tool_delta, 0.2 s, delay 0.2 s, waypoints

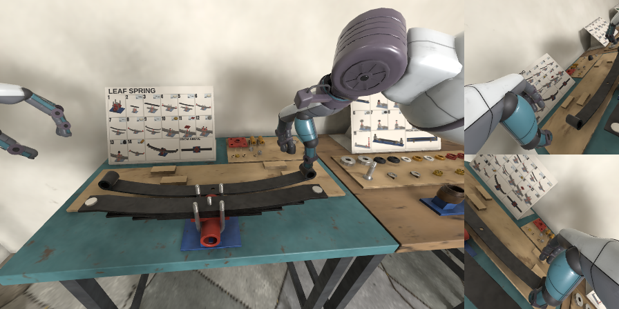R 163 233 397, 15 99 4, -31 0 95, 71, tips 21 11 153, 30 101 155, 6 103 154. L -424 181 366, 20 95 22, -40 29 -87, 53, tips 21 -21 153, 30 -95 155, 6 -95 155. Base. Head -4 31. Camera 400, 0 52 86, 100 0 0

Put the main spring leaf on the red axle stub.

R516532512504493520480t500511500i500493500m500491500 L574453542482477471499t500500500i500499500m501500500 B500500500
